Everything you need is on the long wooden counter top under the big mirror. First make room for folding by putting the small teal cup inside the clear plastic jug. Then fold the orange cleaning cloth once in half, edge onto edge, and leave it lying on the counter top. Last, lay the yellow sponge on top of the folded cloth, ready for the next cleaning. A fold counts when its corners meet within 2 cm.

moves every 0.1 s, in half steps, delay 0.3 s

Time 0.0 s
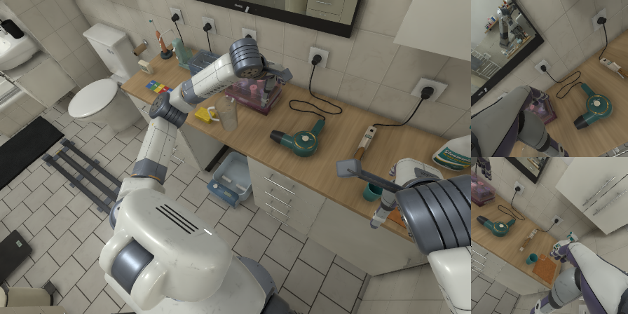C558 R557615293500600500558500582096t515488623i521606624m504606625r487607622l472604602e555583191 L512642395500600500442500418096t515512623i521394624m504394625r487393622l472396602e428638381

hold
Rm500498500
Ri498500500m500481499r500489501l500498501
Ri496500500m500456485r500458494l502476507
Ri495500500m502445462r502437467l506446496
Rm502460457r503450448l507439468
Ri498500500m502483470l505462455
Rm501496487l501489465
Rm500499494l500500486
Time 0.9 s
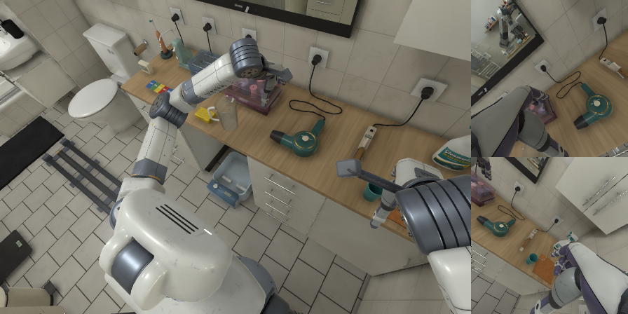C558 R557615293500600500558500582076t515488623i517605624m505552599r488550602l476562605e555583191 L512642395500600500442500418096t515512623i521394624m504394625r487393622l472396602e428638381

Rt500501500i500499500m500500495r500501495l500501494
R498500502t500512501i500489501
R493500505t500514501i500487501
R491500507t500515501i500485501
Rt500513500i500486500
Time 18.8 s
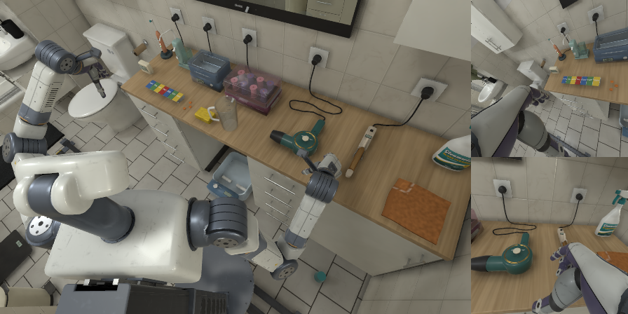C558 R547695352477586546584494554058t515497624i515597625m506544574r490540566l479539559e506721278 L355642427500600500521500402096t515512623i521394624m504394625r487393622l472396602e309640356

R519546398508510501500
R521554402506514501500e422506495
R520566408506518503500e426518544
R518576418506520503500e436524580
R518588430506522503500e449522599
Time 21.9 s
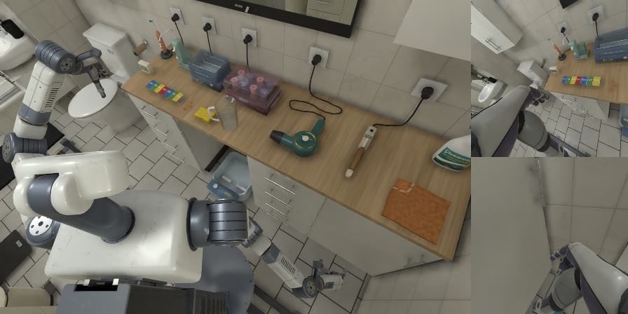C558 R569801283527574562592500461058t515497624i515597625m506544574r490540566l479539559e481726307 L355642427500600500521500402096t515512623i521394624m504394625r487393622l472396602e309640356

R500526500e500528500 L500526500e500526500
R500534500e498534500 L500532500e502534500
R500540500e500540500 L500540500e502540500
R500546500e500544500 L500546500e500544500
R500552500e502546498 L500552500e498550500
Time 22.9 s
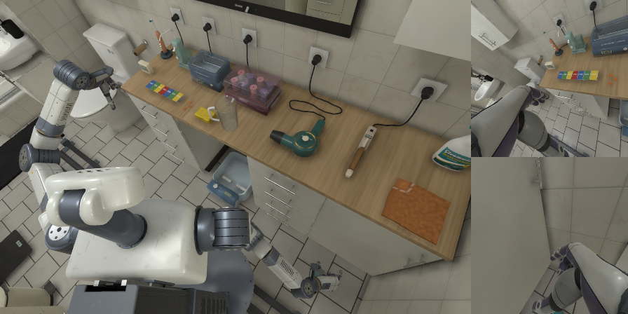C558 R569819283527574562592500461058t515497624i515597625m506544574r490540566l479539559e481741306 L356659427500600500521500402096t515512623i521394624m504394625r487393622l472396602e309655356

R500546500e500544500 L500546500e500544500
R500542500e498544502 L500542500e502544500
R500542500e498544502 L500544500e502544500
R500544500e500544500 L500544500e500544500
R500544500e500544500 L500544500e500544500
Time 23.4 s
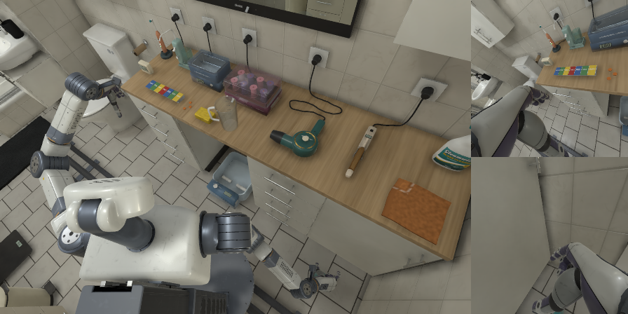C558 R569830283527574562592500461058t515497624i515597625m506544574r490540566l479539559e481752306 L356671427500600500521500402096t515512623i521394624m504394625r487393622l472396602e309667356

R500544500e500544502 L500542500e500544500
R500544500e500544500 L500544500e500544500
R500546500e500544500 L500544500e500544500
R500544500e498544500 L500546500e500544500
R500542500e498544502 L500542500e500544500
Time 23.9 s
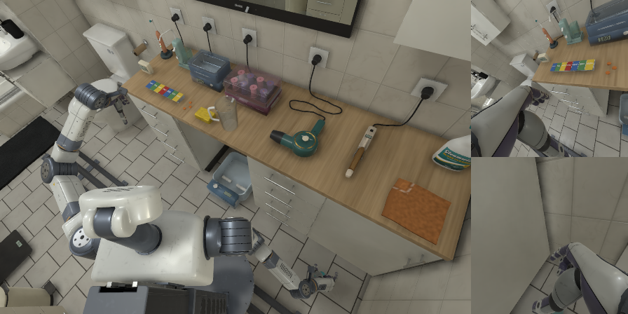C558 R569841283526574562592500461058t515497624i515597625m506544574r490540566l479539559e481764306 L356682427500600500521500402096t515512623i521394624m504394625r487393622l472396602e309678356

R500544500e500544500 L500546500e500544500
R500546500e500544500 L500544500e500544500
R500544500e500544502 L500544500e500544500
R500542500e498544502 L500542500e502544500
R500544500e500544500 L500546500e500544500
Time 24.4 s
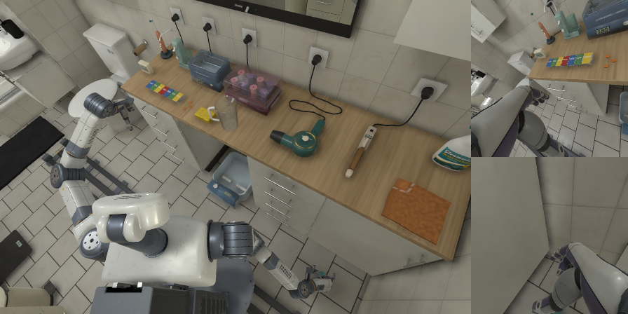C558 R569852283526574562592500461058t515497624i515597625m506544574r490540566l479539559e481775306 L356693427500600500521500402096t515512623i521394624m504394625r487393622l472396602e309689356

R500546500e500544500 L500546500e500544500
R500544500e500544502 L498542500e500544500
R500544500e500544502 L500542500e502544500
R500546500e500544500 L500546500e500546500
R500544500e498544500 L500546500e500544500
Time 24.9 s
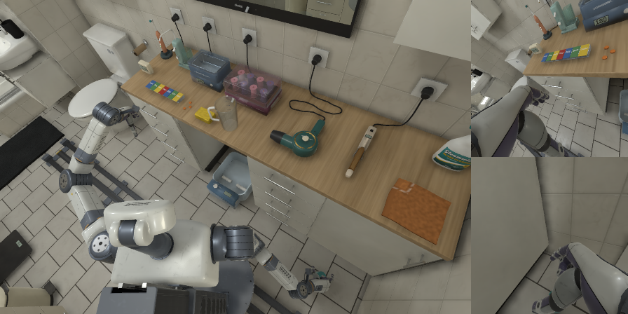C558 R569864283527574562592500461058t515497624i515597625m506544574r490540566l479539559e481786306 L356705427500600500521500402096t515512623i521394624m504394625r487393622l472396602e309700356

R500544500e498544500 L500544500e500544500
R500544500e500544502 L500544500e500544500
R500544500e500544502 L500544500e502544500
R500544500e500544500 L500546500e500544500
R500544500e498544500 L500542500e500542500
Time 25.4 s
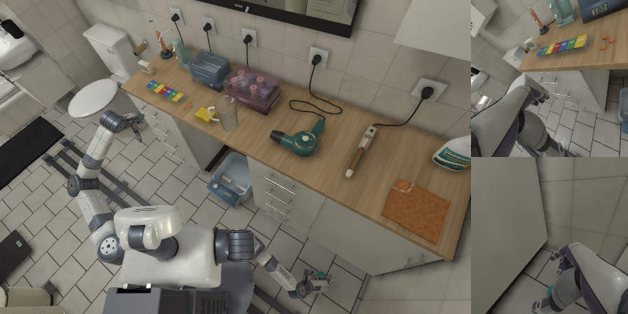C558 R569875283526574562592500461058t515497624i515597625m506544574r490540566l479539559e481797306 L356716427500600500521500402096t515512623i521394624m504394625r487393622l472396602e309712356

R500546500e500544500 L500544500e500544500
R500544500e500544502 L500544500e502544500
R500542500e500544502 L500544500e502544500
R500542500e498544502 L500544500e500544500
R500544500e498544500 L500544500e500544500
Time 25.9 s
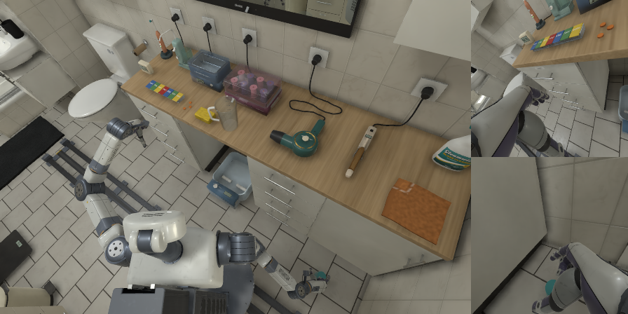C558 R569886283526574562592500461058t515497624i515597625m506544574r490540566l479539559e481809306 L356727427500600500521500402096t515512623i521394624m504394625r487393622l472396602e309723356

R500542500e498544502 L500540500e502542500
R500536498e497544506 L500534500e504540503
R500528500e497538508 L500528500e504534503
R500520500e497526504 L500522500e502524500
R500514500e500514500 L500514500e500514500
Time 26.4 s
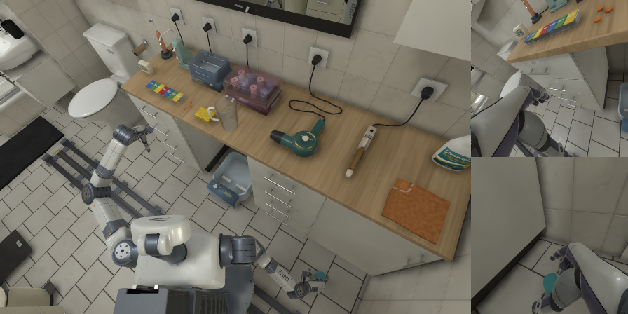C558 R569897283526574562592500461058t515497624i515597625m506544574r490540566l479539559e481820306 L356738427500600500521500402096t515512623i521394624m504394625r487393622l472396602e309734356

Re500506500 L500508500
hold
R500502500
hold
hold
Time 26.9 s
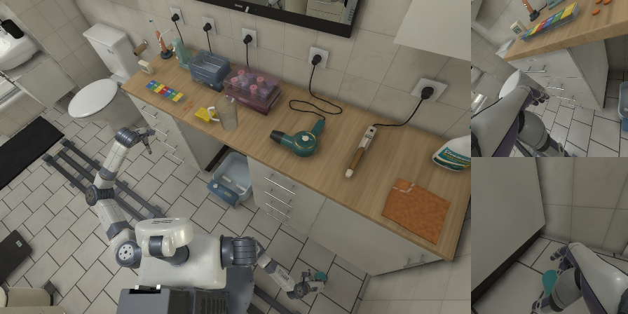C558 R569901283527574562592500461058t515497624i515597625m506544574r490540566l479539559e480826307 L356742427500600500521500402096t515512623i521394624m504394625r487393622l472396602e309739356

hold
R511514498500502500500e503502484
R521528493500504500500e510504467
R528542491500504500500
R530550491498504502500e536502457
R525552494498504502500e534500455
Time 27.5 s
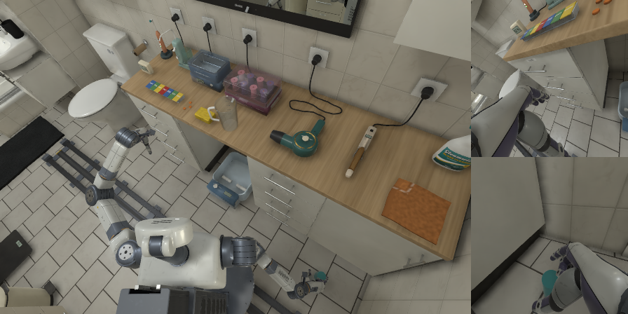C558 R571902283527574562592500460058t515497624i515597625m506544574r490540566l479539559e481826306 L355742427500600500521500402096t515512623i521394624m504394625r487393622l472396602e309740356

R515548496e531498459
R507546497500502500500e531496459
R502544498e533494459
R500540498e535492459
R500532500e532492467
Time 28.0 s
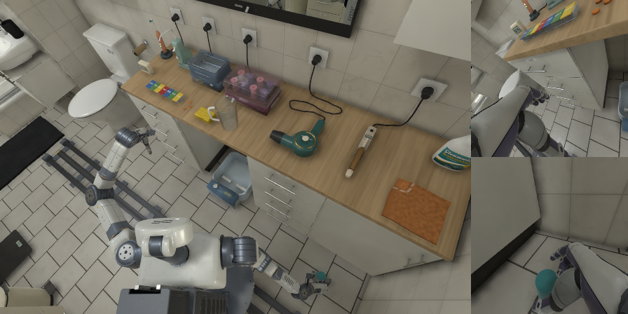C558 R576914281528574560591500458058t515497624i515597625m506544574r490540566l479539559e489827295 L355742427500600500521500402096t515512623i521394624m504394625r487393622l472396602e309740356

R500520500
hold
hold
Rt500506500i500494500
Rt500512500i500488500
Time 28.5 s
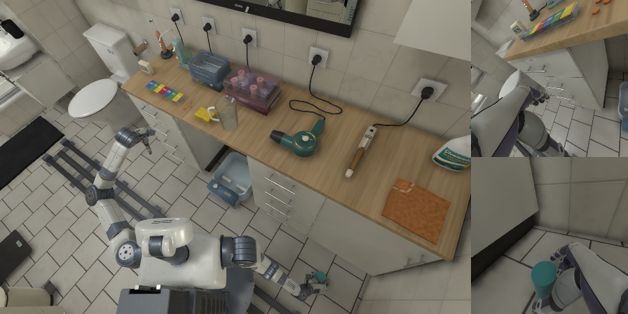C558 R577922281528574561590500457058t515497624i515597625m506544574r490540566l479539559e496825286 L356742427500600500521500402096t515512623i521394624m504394625r487393622l472396602e309740356

Rt500512500i500489500
Rt500511500i500489500
Rt500511500i500490500
Rt500503500i500496500m500500499
Rt500498500m500499500
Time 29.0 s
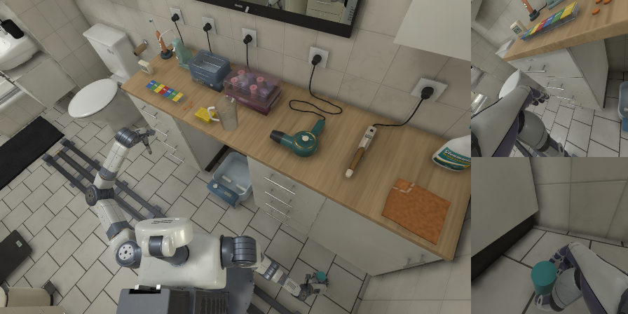C558 R577922281528574560590500457041t515508624i515585626m506544574r490540566l479539559e497825286 L355742427500600500521500402096t515512623i521394624m504394625r487393622l472396602e309740356

Rt500503499i500494499m500500499
Rt501510499i501489499m500500497r500500497l500500498
Rt501515498i501485498m500500497
Rm500500497r500500497l501500497
Rt501516498i501485498m500500497r500500497
R500498500m500500497l501501498
R498484500m500500497r500500497l500500498
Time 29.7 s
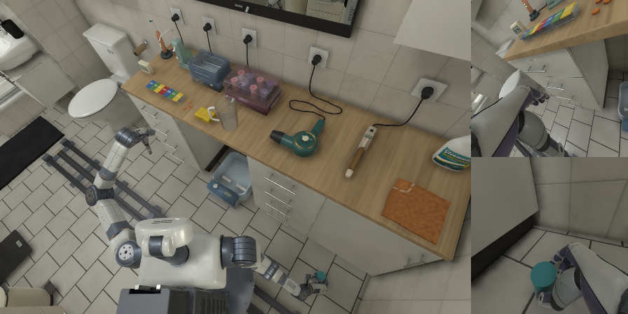C558 R577922281528574560590500457032t515513624i515578625m506544572r490540564l479539558e497825286 L356742427500600500521500402096t515512623i521394624m504394625r487393622l472396602e309740356

R498466500m500500497l500500498
R496448501m500500497r499500497l500500498
R493436503
R485424508m500501497r500501498l500501498
R478418510e437500558
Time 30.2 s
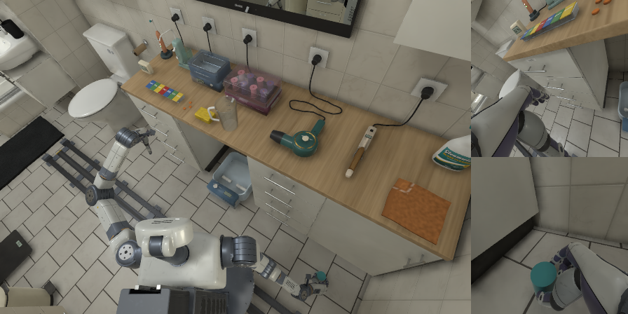C558 R576919281528575560590500457032t515514624i515577625m506544567r491540560l479539554e492826289 L356742427500600500521500402096t515512623i521394624m504394625r487393622l472396602e309740356

R474420510e461494575
R474430508r499501499l500501499e481490576
R479448505e494490560
R485464504e505492545
R494482501t500515498r500502499e506496525
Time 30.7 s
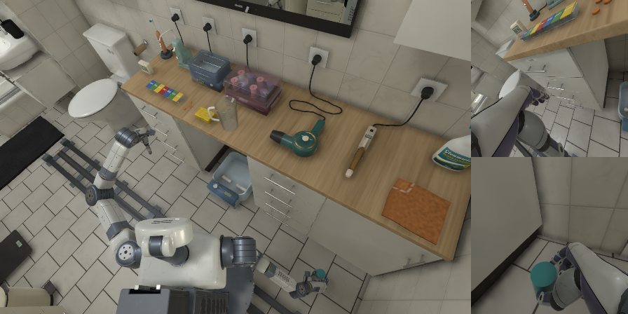C558 R572900283528575560590500457032t515514624i515577625m506545563r491541557l479540552e476827301 L355742427500600500521500402096t515512623i521394624m504394625r487393622l472396602e309740356

hold
R500500500
hold
hold
hold
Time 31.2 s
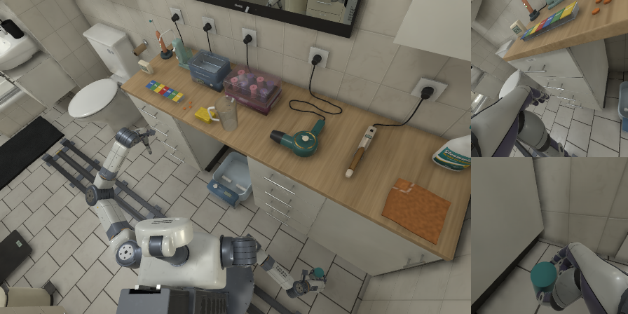C558 R569892283529575560590500457032t514514624i515577625m506545563r490543556l478541551e476825311 L355742427500600500521500402096t515512623i521394624m504394625r487393622l472396602e309740356

hold
R500496500 L500496500
R500490500e500490500 L500490500e500490500
R500484500e502480500 L500484500e500482500
R500478500e502472500 L500478500e498474500
R500470500e500468500 L500472500e500470500
R500462500e500462500 L500462500e500462500
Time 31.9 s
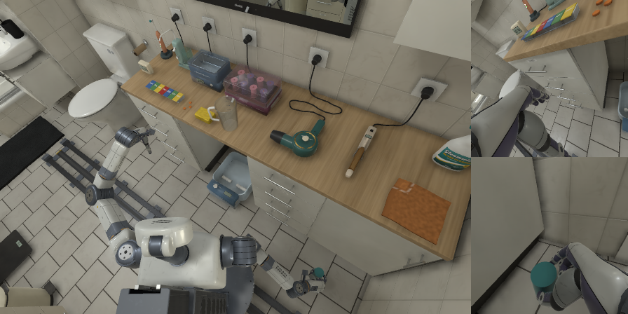C558 R569891283528575560590500457032t514514624i515577625m506545563r490543556l478541551e476825311 L355741427500600500521500402096t515512623i521394624m504394625r487393622l472396602e309739356

R500456500e500458500 L500456500e500456500
R500452500e498456502 L500450500e502452500
R500446500e495456503 L500446500e504450503
R500448500e498456502 L500448500e504454503
R500450500e498456502 L500452500e502454500
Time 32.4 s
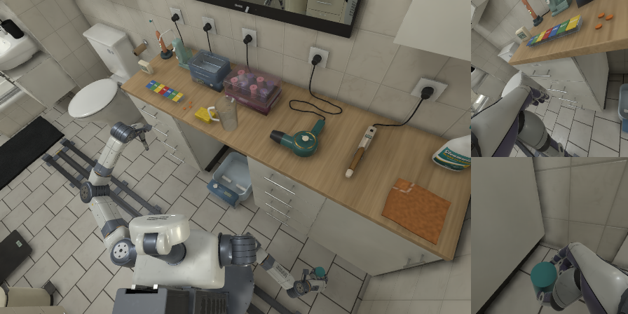C558 R569882283529574560590500457032t514514624i515577625m506545563r490543556l478541551e476816311 L356731427500600500521500402096t515512623i521394624m504394625r487393622l472396602e309730356

R500456500e500456500 L500458500e500456500
R500458500e500456500 L500458500e500456500
R500456500e500456500 L500456500e500456500
R500458498e500456498 L500458498e500458500
R500458500e500456498 L500458500e500456500
